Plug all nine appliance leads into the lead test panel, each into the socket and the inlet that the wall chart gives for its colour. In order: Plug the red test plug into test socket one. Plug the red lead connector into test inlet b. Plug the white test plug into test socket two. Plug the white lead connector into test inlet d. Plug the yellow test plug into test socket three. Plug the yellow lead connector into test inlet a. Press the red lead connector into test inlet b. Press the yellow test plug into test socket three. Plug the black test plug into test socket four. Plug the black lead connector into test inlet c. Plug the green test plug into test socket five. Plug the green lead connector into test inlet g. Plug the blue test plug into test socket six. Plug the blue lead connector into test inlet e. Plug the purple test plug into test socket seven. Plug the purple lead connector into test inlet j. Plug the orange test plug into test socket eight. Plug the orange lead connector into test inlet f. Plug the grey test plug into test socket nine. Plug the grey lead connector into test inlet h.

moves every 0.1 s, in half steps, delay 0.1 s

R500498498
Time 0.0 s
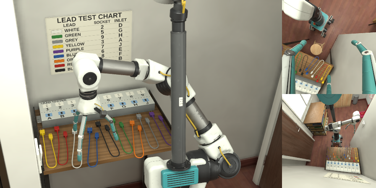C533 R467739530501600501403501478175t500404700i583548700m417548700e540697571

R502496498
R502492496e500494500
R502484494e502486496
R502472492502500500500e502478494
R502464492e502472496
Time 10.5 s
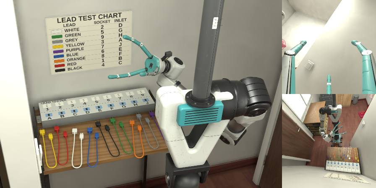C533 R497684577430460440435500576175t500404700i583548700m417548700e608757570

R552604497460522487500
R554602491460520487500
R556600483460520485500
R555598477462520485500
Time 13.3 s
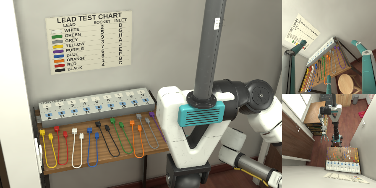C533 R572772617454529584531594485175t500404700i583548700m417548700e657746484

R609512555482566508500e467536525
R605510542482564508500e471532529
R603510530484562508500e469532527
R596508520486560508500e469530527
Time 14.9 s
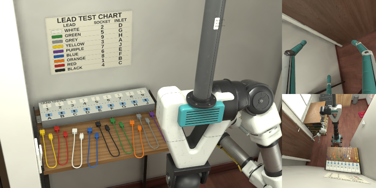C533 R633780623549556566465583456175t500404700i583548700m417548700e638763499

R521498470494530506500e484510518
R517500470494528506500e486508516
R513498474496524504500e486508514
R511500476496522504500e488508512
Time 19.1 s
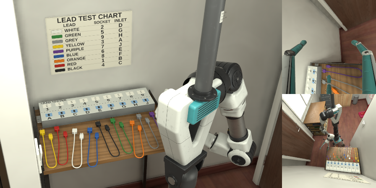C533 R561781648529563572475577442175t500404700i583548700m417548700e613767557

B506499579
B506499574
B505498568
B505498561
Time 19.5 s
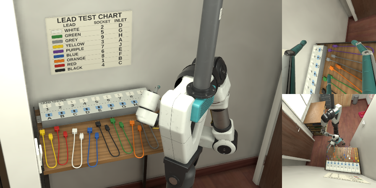C533 R527781648512563576489577438175t500404700i583548700m417548700e599767571

B504499554
B503499546
B502499538
B502499528
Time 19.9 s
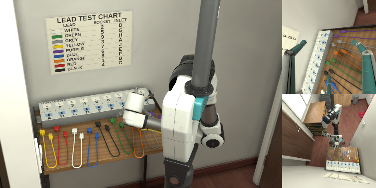C533 R504781644499563577499577437175t500404700i583548700m417548700e587767580

B502500518
B501500509
B501498511
B504493524
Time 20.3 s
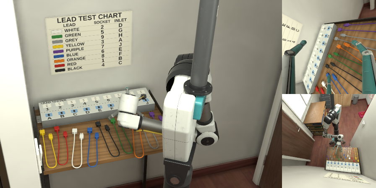C533 R495781642495563577503577437175t500404700i583548700m417548700e583767582

B508488542
B510484557
B511482564
B511482562
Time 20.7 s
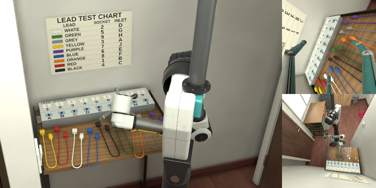C533 R481781640486563576509577437175t500404700i583548700m417548700e574767591

B510485553
B507490538
B504496518
hold
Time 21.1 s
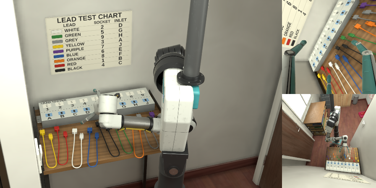C533 R459782636475564573519577439175t500404700i583548700m417548700e559767601

hold
hold
hold
hold
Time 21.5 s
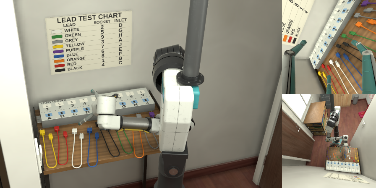C533 R458781634474563573519577440175t500404700i583548700m417548700e558767600

hold
hold
hold
hold
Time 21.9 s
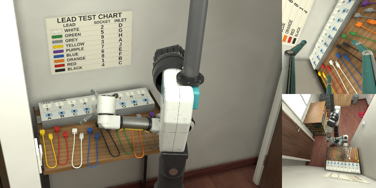C533 R458781635474563573519577439175t500404700i583548700m417548700e558767601

R478510505498496500500t500502500i498499500m502499500
R452526511498492498500t500508500i493496500m507496500
R418550522496488498500t500512500i490494500m510494500
R397568526496486498500t500511500i490494500m510495500
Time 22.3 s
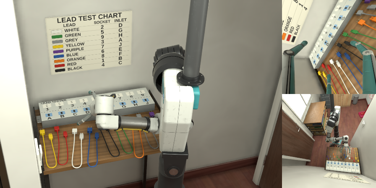C533 R454784636473564572521577439167t500410700i578545700m422545700e556767602

R383578531494486498500t500511500i490495500m509495500
R377580533494486498500t500511500i490495500m509495500
R377578531494486498500t500511500i491495500m509494500
R379576527494484500500t500511500i491494500m509494500
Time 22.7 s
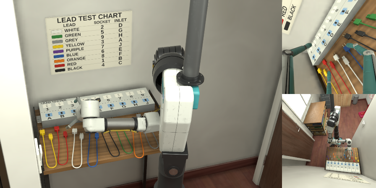C533 R434797641469567568527575439136t500426700i564537700m435538700e545767605

R382574523494484500500t500511500i491494500m510494500
R388570521494484500500t500511500i490494500m510495500e422494506
R408558516496488500500t500511500i490494500m510495500
R432546512496490500500t500511500i490494500m510494500
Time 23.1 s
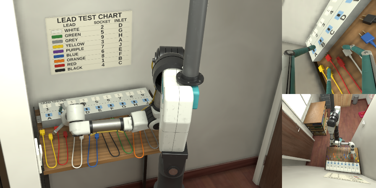C533 R414810645465569564532573439107t500441700i552530700m448530700e531767607

R462526505t500512500i490494500m510494500
Rt500512500i490494500m510494500
R496502498t500512500i490494500m511495500
Rt500512500i489494500m511495500
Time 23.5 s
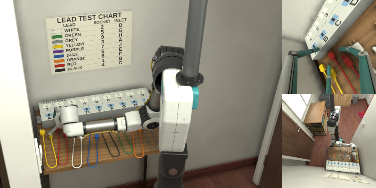C533 R407815646463570561534572439076t500457700i539522700m461522700e524766606

Rt500512500i489494500m511495500
Rt500513500i489494500m511494500
Rt500505499i493496499m506496499
Rt500519494i476486492m523486492
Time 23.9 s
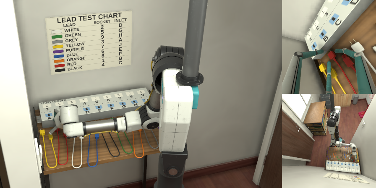C533 R407815646463570561534572440044t500473700i525514700m475515700e524766606

Rt500502500i497498500m503498500
R500506502t500512497i486492496m514492496
R496518506t500492503i510506504m491505504
R494524506
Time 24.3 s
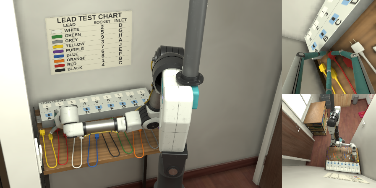C533 R407815646463570561534572440014t500485697i511506696m489506696e524766606

R494520504m490506503
R498520502i509508503m491508503
Ri510511504m489511504
Ri510514504m488513505
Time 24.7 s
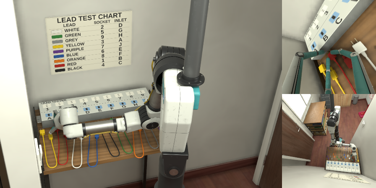C533 R406817647462569562534572440027t500476700i516502696m482508698e523766606

R502512502i512516506m497503501
Ri513518506m501499500
Ri514520506m502499499
Ri515522507m503499499
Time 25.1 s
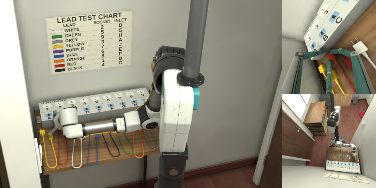C533 R406817647462569562534572440033t500476700i517501696m476514700e522766606

R504508500t500498500i518525507m500500499
R504496498i520527507
R506488498i520528506m499500500
R502476498500496500500i502508500
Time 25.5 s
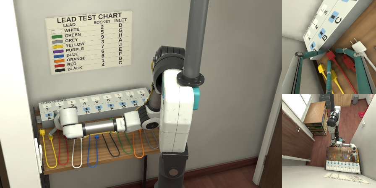C533 R406817647463569562535572440046t500474700i530518702m477513699e523766606

R506480496i498504500
Ri495499499
R502496498i493491498
R500508500i494490498
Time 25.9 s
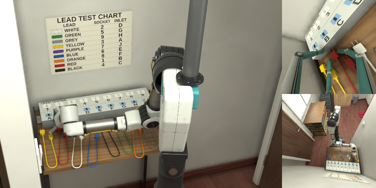C533 R406815647462570561536572440047t500474700i529523701m477513699e524766607

R498516500i495493499
R498518502
R500516502i499499500
R500512502
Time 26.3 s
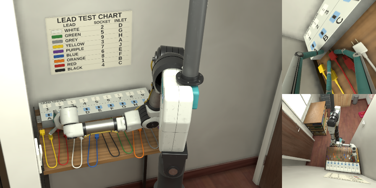C533 R406817647462569561536572440040t500474700i523514700m477513699e523766607

R500508502
hold
hold
R502504500500500500500m500504501
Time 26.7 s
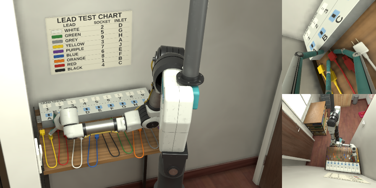C533 R405818647461569561535572440039t500474700i523512699m477511699e523766607

hold
Rm499505501
Rt500502500i498501500m501503500
R506504498t500504499i494498499m506499499
R508504496t500510497i486494496m514494496
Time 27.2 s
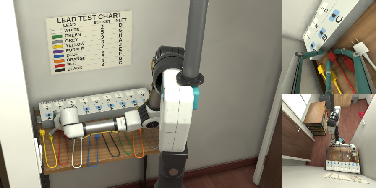C533 R405818647461570560535572440037t500475700i523512699m478511699e523766607

R510504496t500499500i500501500m500503500
Rt500496501
Ri505504502m496508502
R504500498i504504502m497508502
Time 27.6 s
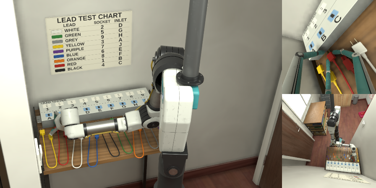C533 R406819647461570560535572440032t500476699i519510699m480508698e524766607

Rm497509502
Ri503504501
Rt500504500i497500500m504502500
Rt500509500i496498500m505499500
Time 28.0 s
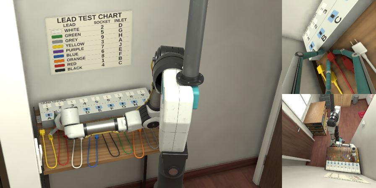C533 R406818647461569561535572440035t500475699i520511699m479510700e524766607

Rt500510500m505499500
Rt500504500i500501500m501502500
Ri497500500m504501499
Rt500504498i490496497m511496497
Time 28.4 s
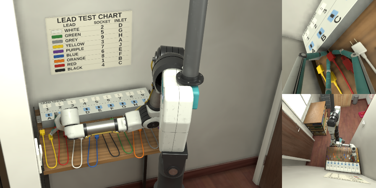C533 R406819647461570561535572440024t500485699i518509699m482508700e524766607

Rt500512496i482491494m519492494
Rt500516494i475488490m525488490
Rm525490490
Ri475490490
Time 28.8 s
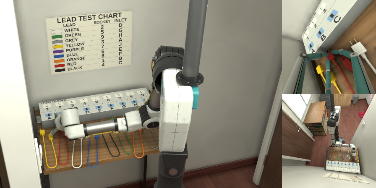C533 R406819647461570561535572440016t500492696i517506699m484505699e524766607

Rt500508497i474490490m525491490
hold
R502496498
R502494498i474491490
R502486496m526492490
R504476496
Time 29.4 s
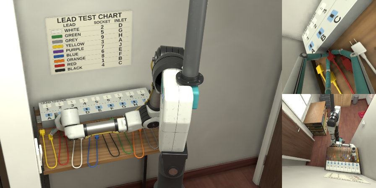C533 R406819647462570561536572440015t500492696i517506699m484505699e524766607

R504458492
R506434486i473491490
R506414482t500507498
R509400478i473492490
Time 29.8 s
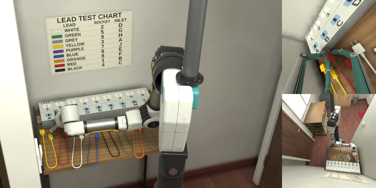C533 R407812646461569561536572440015t500493696i517506699m484505699e524766608

R511394478500498500500e494498504
R511390474m527493489
R509388470500496500500i473492489
R507388468500496500500t500506498
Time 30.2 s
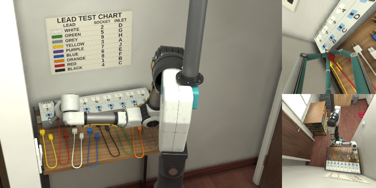C533 R408795642461570560536572441015t500493696i517507699m484505699e524765609

R505390470496494502500
R507392470490496508500
R507396470480500516500i472492489m528493489e482500488
R507406470469508525500m528494489
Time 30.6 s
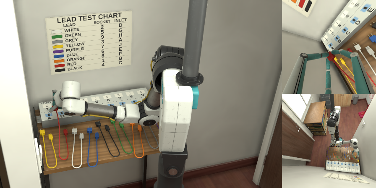C533 R409777637457570557536571439015t500493696i517507699m484505699e520764610

R505416474459518531500i473493489
R505426478455524535500
R504436482453528533500i472494490m527494490
R502444484451528531500
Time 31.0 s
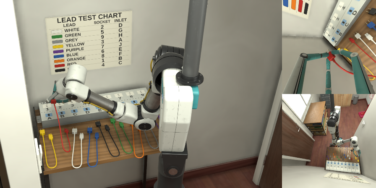C533 R409764632449574544518559422015t500493696i517507699m485506699e517766604

R500452486449530529500t500505499
R498460488449530527500m527494489e455504437
R498466490449532525500e448500435
R496470492448532521500t500504498i472494489m528494489e445494439
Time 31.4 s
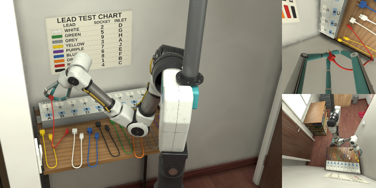C533 R408757630443576531496535406015t500494696i517507699m485506699e511767594

R494474496446532519500e443488445
R494476496446532517500t500503499e439482449
R494480498444532515500
R494484498444532511500i471494489
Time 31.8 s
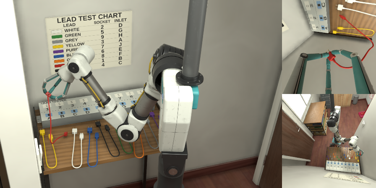C533 R407754628439577518476503403015t500494696i517507699m485506699e502766584

R494488498444532509500
R494492500444532507500
R494494500444532505500t500503499
R492496502444532501500m528495489
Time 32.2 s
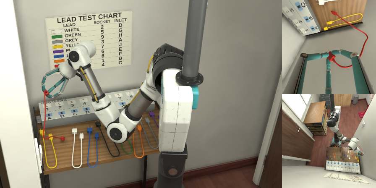C533 R406752628437578504459471413015t500494696i517507699m485506699e492762577

R488500504444532499500t500502500i471495489e454472501
R488506508442532497500e483488538
R486514514442528497500e501496558
R483524524444522495500e499494560
